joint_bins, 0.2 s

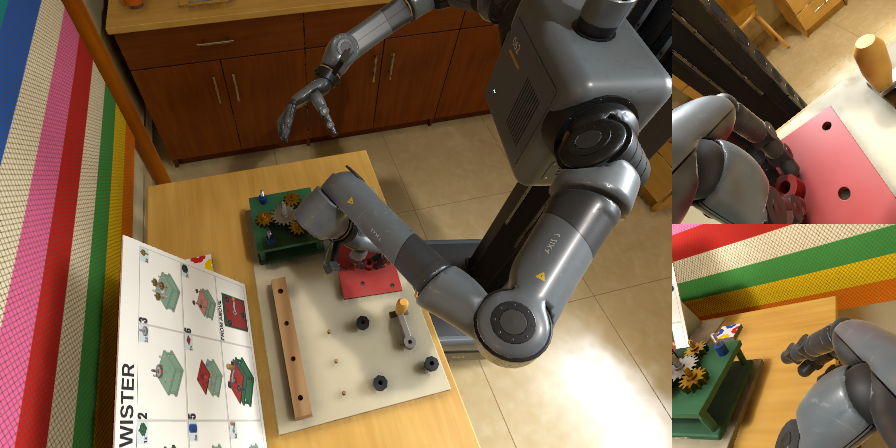R joints 20 71 -41 104 -65 23 -169, 526 -115 115, -9 80 -60, 100 9 -3, 96, tips 17 -13 122, 29 106 123, 6 107 125, -18 107 121. L joints 46 62 -56 113 106 -101 -111, 401 201 37, 0 0 -100, 98 18 0, 15, tips 17 -31 124, 25 -62 125, 6 -63 125, -13 -42 57. Torso joints 630. Base. Camera 508 615 827, -4 -55 -84, -100 4 2

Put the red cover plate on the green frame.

128 128 128 128 128 128 128 255 128 128 128 128 128 128 128 128 128 128 128 128 129 129 129 129 130 127 129 0 129 126 126 128 129 127 128 129 127 128 128 128 128 128 128 128
